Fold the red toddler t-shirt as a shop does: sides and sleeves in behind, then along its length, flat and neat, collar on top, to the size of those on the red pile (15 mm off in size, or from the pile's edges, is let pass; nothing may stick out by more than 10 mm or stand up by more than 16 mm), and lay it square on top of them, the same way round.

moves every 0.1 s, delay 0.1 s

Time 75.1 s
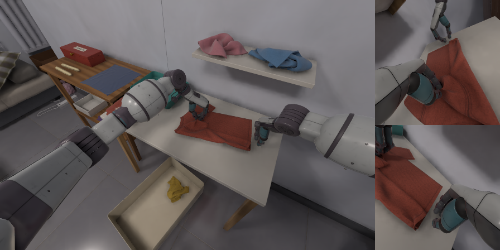C548 R584651359498599489520511597014t521541653i530575655m506575655e652567251 L513651399500600500400500497000t522449651i530430654m507436652e416606317 E512548

L499491494
L499490494e492496501
L499490493
L498489492
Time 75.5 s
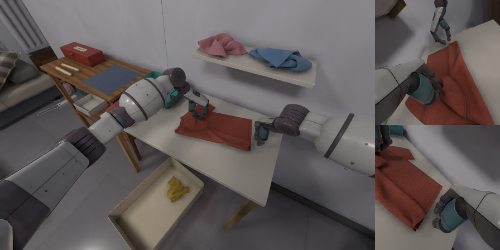C548 R584651359498599489520511597014t521541653i530575655m506575655e652567251 L513647397500600500400500497000t522449651i530430654m507436652e414605316 E512548

L498489491
L498489490
L498489488
L497489487
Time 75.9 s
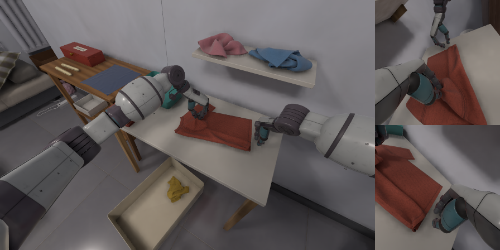C548 R584650359498599489520511597014t521541653i530575655m506575655e652567251 L512643393500600501400500497000t522449651i530430654m507436652e410604316 E512548

L496490487
L496490487
L497491487
L496492487
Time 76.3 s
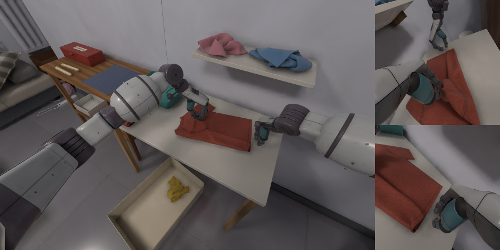C548 R584650359498599489520511597014t521541653i530575655m506575655e652567251 L511638387500600501400500497000t522449651i530430654m507436652e406604314 E512548

L496494487
L496495487
L497496488
L497497489
